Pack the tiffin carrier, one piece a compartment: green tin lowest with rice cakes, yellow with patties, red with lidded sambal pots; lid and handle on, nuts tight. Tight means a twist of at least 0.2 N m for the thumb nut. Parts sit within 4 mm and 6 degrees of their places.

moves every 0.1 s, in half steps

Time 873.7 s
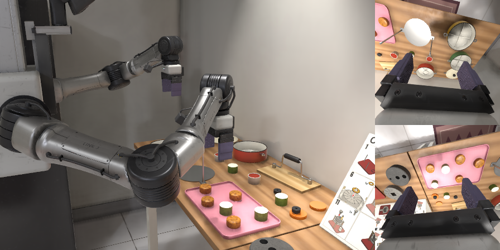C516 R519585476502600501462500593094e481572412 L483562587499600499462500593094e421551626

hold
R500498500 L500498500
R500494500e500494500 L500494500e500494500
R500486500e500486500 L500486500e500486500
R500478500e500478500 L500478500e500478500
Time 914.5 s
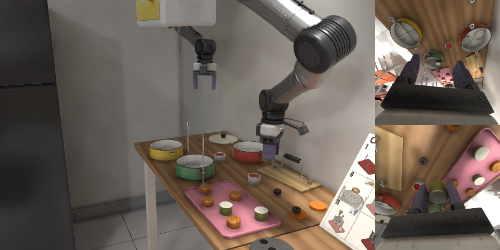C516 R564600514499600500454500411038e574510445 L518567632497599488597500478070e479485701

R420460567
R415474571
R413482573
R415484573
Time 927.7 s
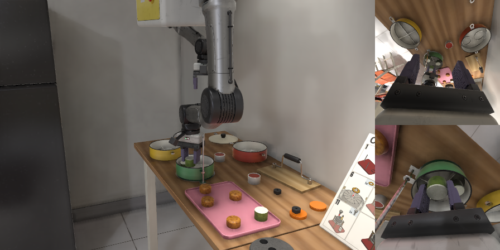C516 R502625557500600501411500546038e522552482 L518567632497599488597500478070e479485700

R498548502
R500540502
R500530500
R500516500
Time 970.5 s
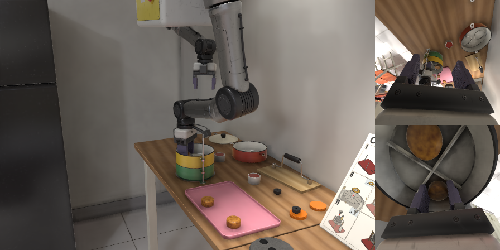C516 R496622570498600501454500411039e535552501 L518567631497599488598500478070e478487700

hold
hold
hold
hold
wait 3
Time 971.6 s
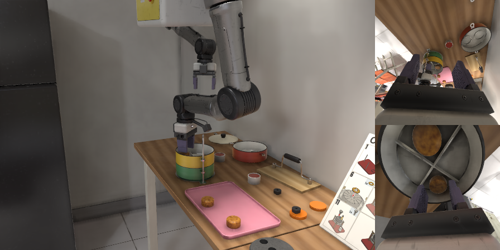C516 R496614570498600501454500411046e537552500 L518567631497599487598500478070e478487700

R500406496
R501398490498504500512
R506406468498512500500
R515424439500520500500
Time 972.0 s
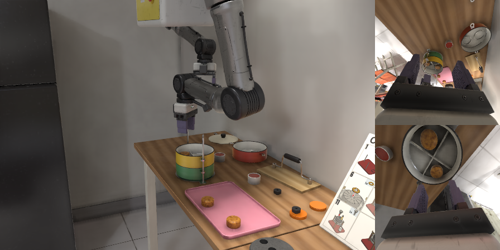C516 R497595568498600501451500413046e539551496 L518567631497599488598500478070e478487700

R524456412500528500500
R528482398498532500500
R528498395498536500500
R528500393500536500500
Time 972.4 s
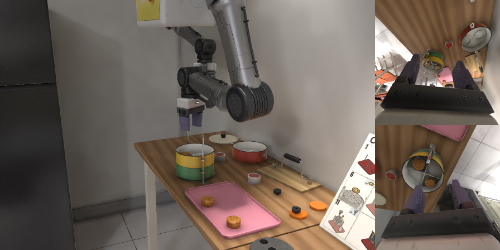C516 R502589548498600501434500425058e541547476 L518567631497599487598500478070e478487700

R528500393500536500500
R528502393500536500500
R528512395500536500500e512434393
R528524395500534500500e515428401
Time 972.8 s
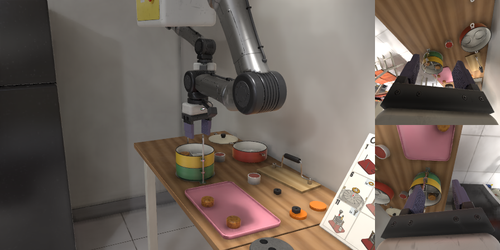C516 R508589526498600502417499445058e542536451 L518567631497599487598500478070e478487700

R527542402500532500500
R522558410500530500500
R518576428500524500500
R515588443498518500500
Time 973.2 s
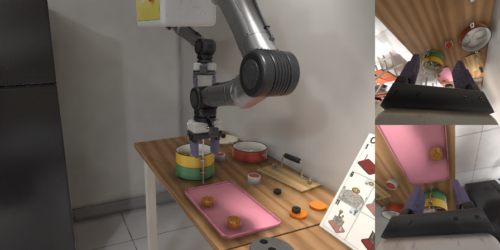C516 R512601508499600502407499463058e543524437 L518567631497599487598500478070e478487700

R512598465500512500500
R508596483500508500500
R505576494
R500552500
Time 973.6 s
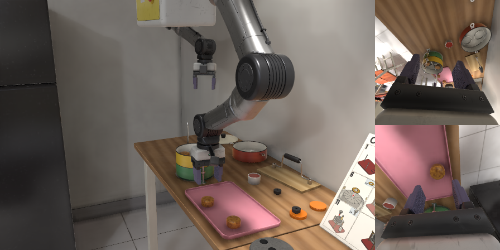C516 R514620503499600501405499470058e541527440 L518567631497599488598500478070e478487700

R500526500
hold
hold
R500500500
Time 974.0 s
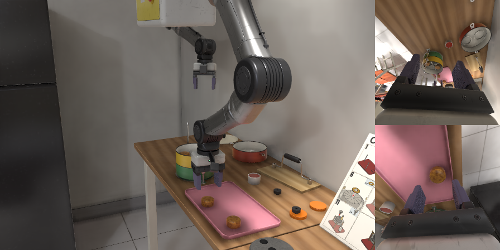C516 R514623503499600501405499469058e540528441 L518567631497599488598500478070e478487700

R500504500
R500518500
R500532500e500514516
R498544500e498518522
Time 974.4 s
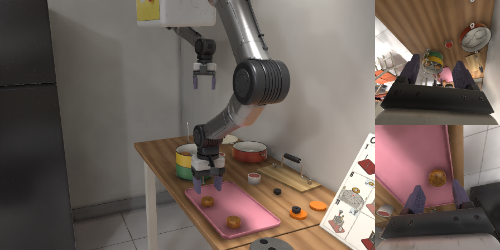C516 R514628503499600501405499469058e540530442 L518567631497599488598500478070e478487700

R500548500
R500542500
R500530500
R502514500
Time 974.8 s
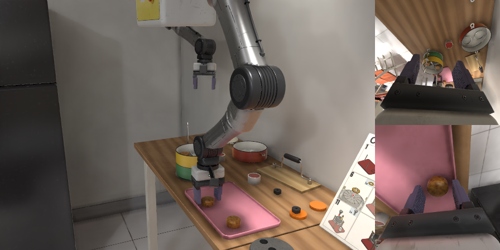C516 R514635503499600501405499469058e538533446 L518567631497599488598500478070e478487700

hold
R500500500
R500500500500500500478
hold
R500500500
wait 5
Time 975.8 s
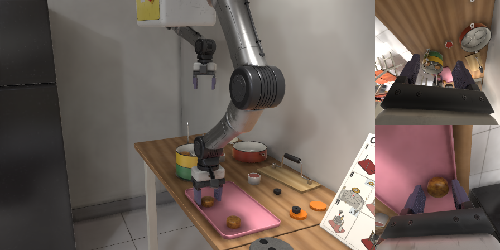C516 R514636503499600501405499469053e538533447 L518567631497599488598500478070e478487700

hold
hold
R500496500
R498478500
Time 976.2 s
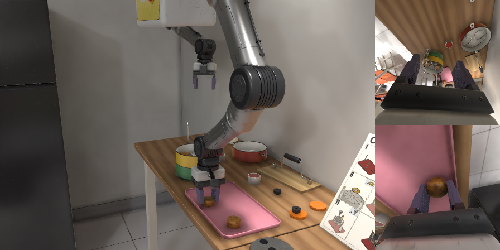C516 R514635503499600501405499469039e538533447 L518567631497599488598500478070e478487700

R498454504500504500500
R494436517500514500500
R490430533500524500500
R490442537500524500500
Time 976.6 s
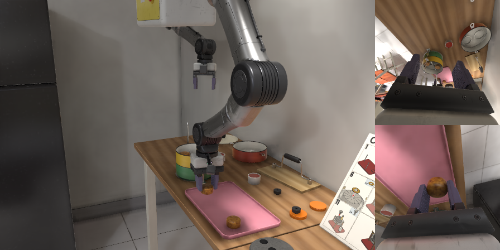C516 R513624506499600502402499478039e538530443 L518567631497599487598500478070e478487700

R493458527500518500500
R498478514500510500500
hold
hold
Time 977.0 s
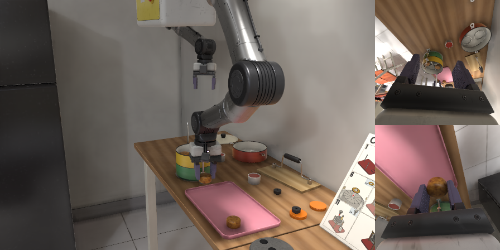C516 R512618510499600502401499486039e537530442 L518567631497599488598500478070e478487700

hold
R500472502500508500500
R497442508500516500500e502486484
R491416523500524500500e495490487
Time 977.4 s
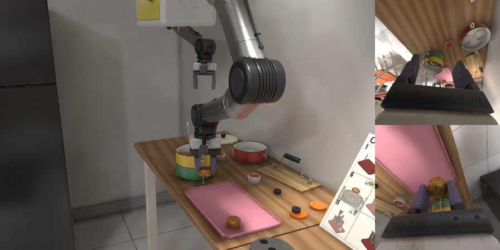C516 R512610511499600502400499494039e537529441 L518567631497599487598500478070e478487700

R487406545500530500500e484506502
R482412570500534500500e471528525
R480428588500536498500e460548550
R477448600500534500500
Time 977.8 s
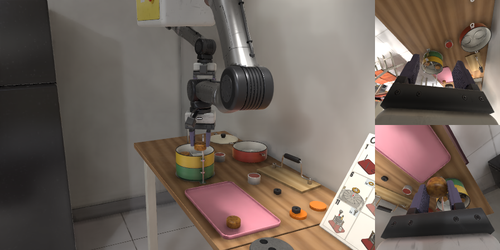C516 R509594525500600502402500518039e532533445 L518567631497599488598500478070e478487700

R474462606500530500500
R471468609500530500500
R471470611500530500500
R472500602500526500500
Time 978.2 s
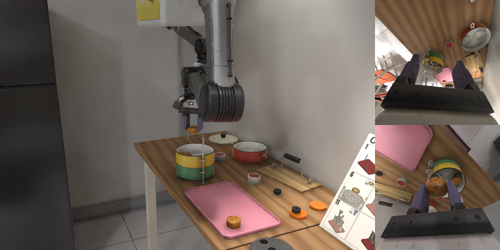C516 R504587548500600502408499538039e520546464 L518567631497599488598500478070e478487700

R478540586500522500500
R486578551500514500500e482516548
R494594519
R500586500
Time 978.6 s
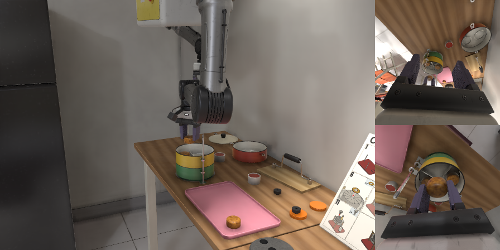C516 R501603557500600501411500546039e515550476 L518567631497599488598500478070e478487700

R500562498
R500532500
hold
hold
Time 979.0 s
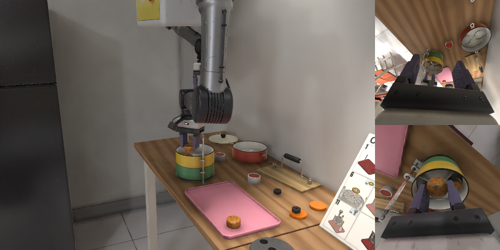C516 R501609557500600502411499546039e515550477 L518567631497599488598500478070e478487700

hold
R500512500
R500526500
R500538500
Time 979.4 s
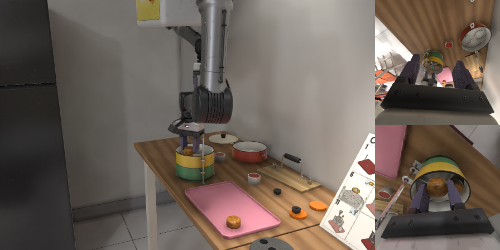C516 R501613557500600502411499546039e515550477 L518567631497599488598500478070e478487700

R500540500
R500538498
R500532498
R500526498
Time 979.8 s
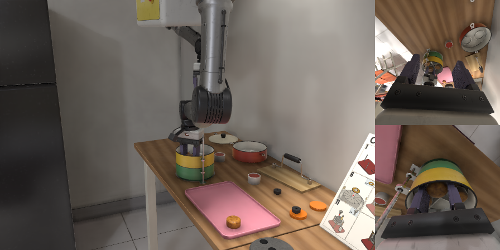C516 R501620557500600502411499546039e514551479 L518567631497599488598500478070e478487700

R500520500
R500512500
hold
hold
R500502500500500500514
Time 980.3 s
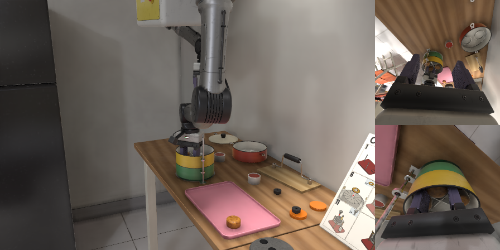C516 R501622557500600502411499546039e514551479 L518567631497599488598500478070e478487700

R500502500500500500507
hold
R500500500
hold
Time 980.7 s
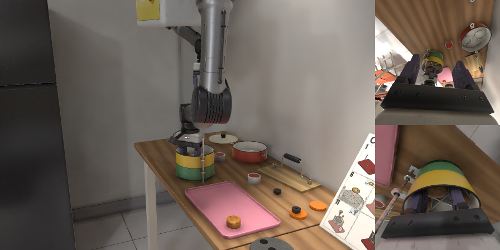C516 R501622557500600502411499546046e514551479 L518567631497599488598500478070e478487700

hold
hold
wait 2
R500480500
R500456500e507498489
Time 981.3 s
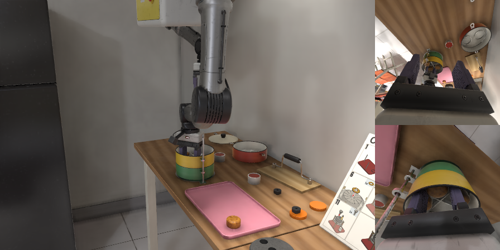C516 R501621557500600502411499546046e514551479 L518567631497599488598500478070e478487700

R500432498e506496485
R500420498e504496484
R500404498e500496486
R502394496500500500512e499496488
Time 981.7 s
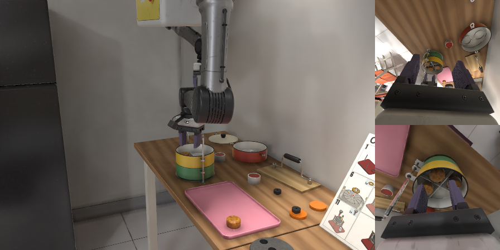C516 R501605556500600502411499546046e515550476 L518567631497599487598500478070e478487700

R510394479498494500500e508494479
R519406456498488498500
R528438427498482498500
R535470405500476500500
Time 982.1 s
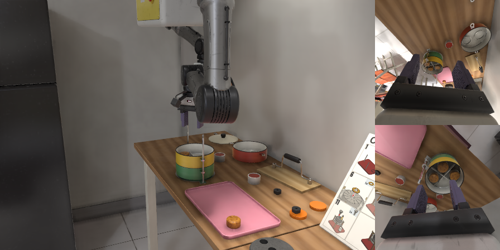C516 R504586548500600502408500539053e519547468 L518567631497599487598500478070e478487700

R541494392500472500500
R541502388500472500500
R539504390498472500500
R539502392498472500500e567416407
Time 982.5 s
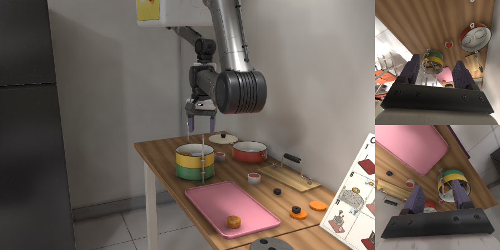C516 R512585526500600502402500520058e531534446 L518567631497599487598500478070e478487700

R541504392500472500500
R543506390500472500500
R540510394500472500500
R538512398500472500500
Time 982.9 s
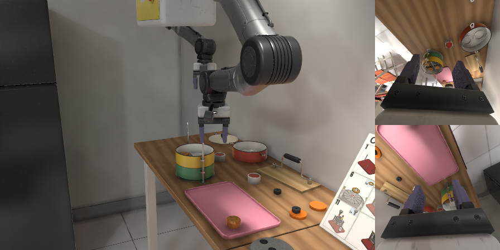C516 R520587504500600502400500500058e542514429 L518567631497599487598500478070e478487700

R540516398500474500500
R540524396500474500500
R537542402500476500500
R533562409500478500500
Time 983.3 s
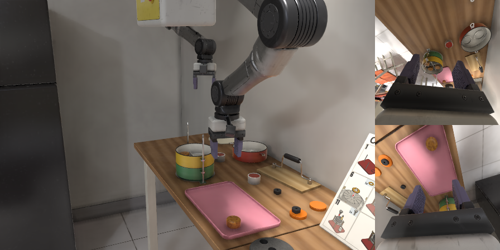C516 R527592483499600502402500481058e548496420 L518567631497599487598500478070e478487700

R527582427500482500500
R521594442500484500500
R514600463500490500500
R508596479500494500500
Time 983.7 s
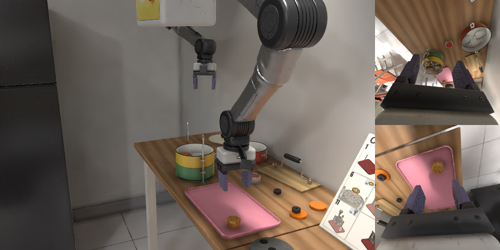C516 R531611470499600502404500470058e548499422 L518567631497599488598500478070e478487700

R503578490
R500556498e498540522
R500528500
R502510500
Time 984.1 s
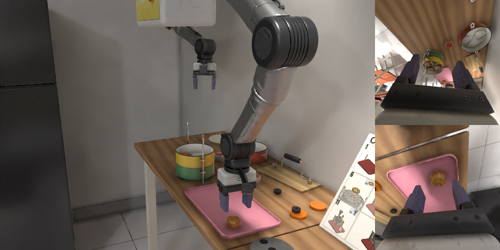C516 R532623469499600502405500469058e547508426 L518567631497599488598500478070e478487700

hold
R498500500 L500500500
hold
hold
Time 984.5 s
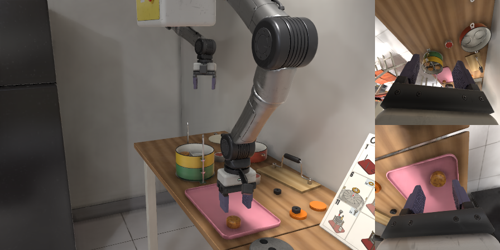C516 R532623469499600502405500469058e547508426 L518567631497599488598500478070e478487700

R500516504
R497534506
R497548508
R497548506
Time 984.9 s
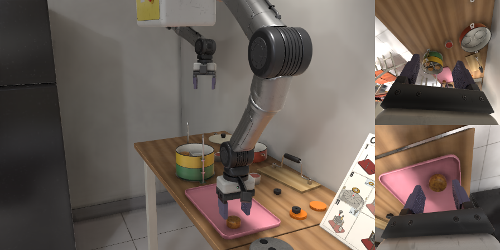C516 R531630470499600502405500469058e545512429 L518567631497599488598500478070e478487700

R500540502
R500528500
R502514498
hold
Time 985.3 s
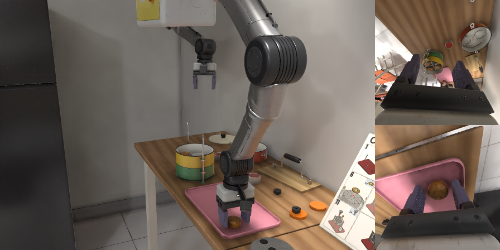C516 R532635470499600502405500470058e544517432 L518567631497599488598500478070e478487700

R500500500
R498500500500500500478
hold
hold
hold
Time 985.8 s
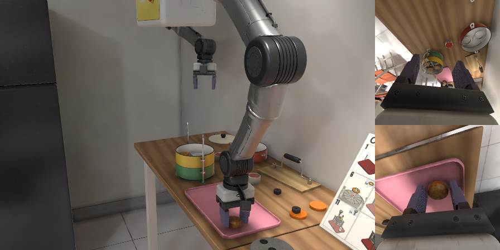C516 R531636470499600502405500470045e544517432 L518567631497599488598500478070e478487700

hold
hold
R500496500
R500478502
